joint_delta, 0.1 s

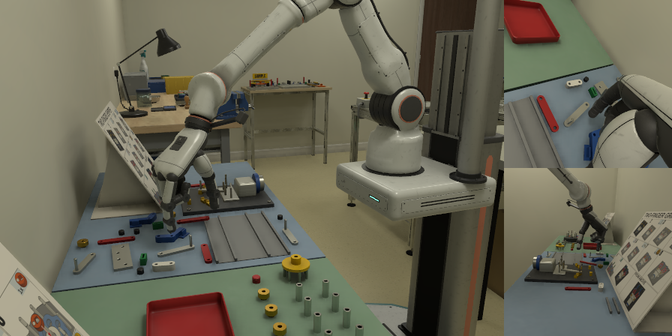R joints 0 25 105 24 33 -61, 654 77 888, -14 -3 -99, 87 46 -14, 73, tips 21 1 177, 21 129 178, 9 62 105, -14 57 94, -30 55 84. Torso joints 505. Base. Camera 804 1018 1264, -29 -92 -28, -95 31 -2

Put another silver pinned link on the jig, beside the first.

R480487524456419690487t500510500i500489500m500500500l500499499
